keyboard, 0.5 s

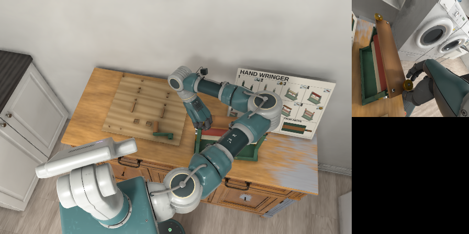R 83 996 528, 1 100 -2, 65 -2 -76, 32, tips 15 23 124, 24 70 125, 6 70 125, -10 40 66, -21 39 60. Base. Camera 1256, -2 88 48, 100 2 0

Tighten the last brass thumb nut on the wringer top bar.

> i1 e1 x8 thumb 0 1 0 index 0 -7 0 middle 0 -5 0
